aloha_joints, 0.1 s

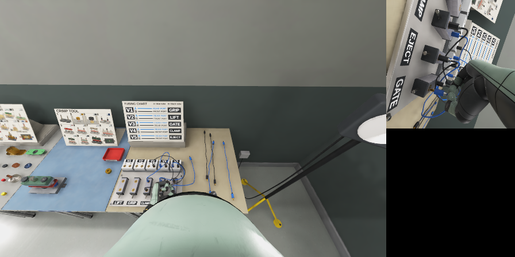R joints -73 -22 112 -71 -90 15, 360 119 100, 51 -75 -41, 83 56 0, 0, tips 21 49 130, 25 63 131, 8 55 75, -14 52 67. Torso joints 705. Base. Head 0 49. Camera 108 0 903, 66 0 -75, 0 -100 0
[-1.276, -0.379, 1.957, -1.237, -1.563, 0.254, 0.00, 0.021, 0.049, 0.130, 0.025, 0.063, 0.131, 0.008, 0.055, 0.075, -0.014, 0.052, 0.067, 0.705, 0.000, 0.000, 0.000, 0.001, 0.851]

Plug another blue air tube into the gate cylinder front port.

[-1.260, -0.377, 1.985, -1.237, -1.557, 0.221, 0.00, 0.024, 0.065, 0.120, 0.028, 0.048, 0.121, 0.008, 0.055, 0.074, -0.015, 0.052, 0.067, 0.705, 0.000, 0.000, 0.000, 0.002, 0.852]
